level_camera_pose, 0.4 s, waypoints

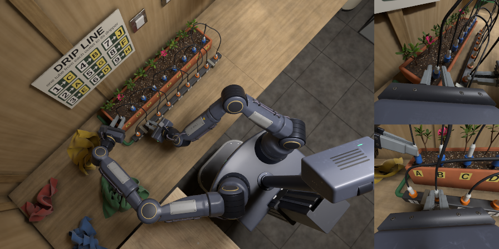R -189 1244 267, -75 50 43, 51 0 86, 11. L -320 1177 276, 21 50 84, 97 0 -24, 23. Base. Camera 1307, 0 98 21, 100 0 0
R453811317425550543551500586011 L420794319521550584597500476023 B500500500

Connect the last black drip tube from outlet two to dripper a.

R453811317425550544550500586021 L420795319521550584597500476026
